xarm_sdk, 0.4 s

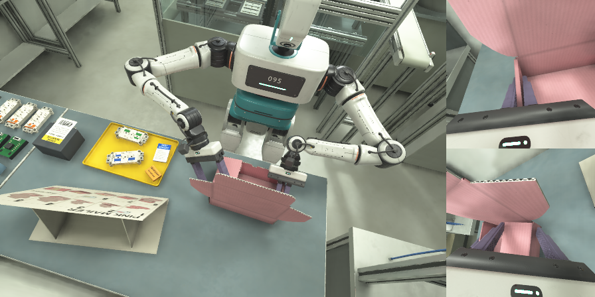R 527 -92 954, 46 53 -72, -4 -79 -61, 89. L 526 133 885, 81 0 -58, -5 -100 -7, 13. Base. Camera 837 -47 1701, -53 -8 -84, -26 96 8
right.set_servo_cartesian([526.9, -91.6, 953.6, -139.7, -20.1, -18.8])
right.set_gripper_position(592)
left.set_servo_cartesian([525.9, 132.9, 884.6, -172.9, -54.2, -8.5])
left.set_gripper_position(83)
base.move(0.0, 0.0, 0.0)

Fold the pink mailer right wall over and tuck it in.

right.set_servo_cartesian([528.3, -87.2, 926.1, -148.1, -28.4, -18.3])
right.set_gripper_position(455)
left.set_servo_cartesian([528.4, 135.4, 869.4, -170.0, -56.3, -9.8])
left.set_gripper_position(66)
base.move(0.1, -0.2, 0.0)
